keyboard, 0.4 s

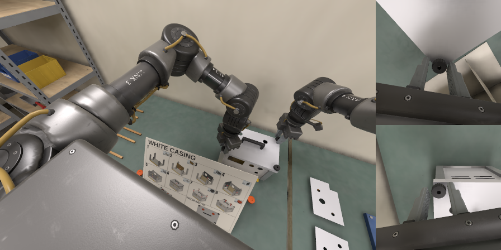R 436 571 376, 0 100 0, -18 0 -98, 32. L 166 571 325, 0 100 0, 27 0 -96, 32. Base. Camera 726, 0 78 63, 100 0 0

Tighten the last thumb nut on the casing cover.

R> s1 q45 L> a1 q47
